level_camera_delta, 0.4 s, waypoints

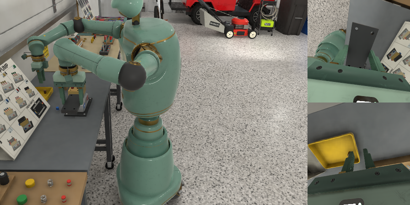R -620 646 1379, 0 100 0, -3 0 100, 27. L -303 514 909, 0 100 0, -100 0 -4, 58. Base. Camera 1567, 2 49 87, 100 -4 0

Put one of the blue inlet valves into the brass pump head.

R424501642500500500500 L500499500500500500475 B500500500
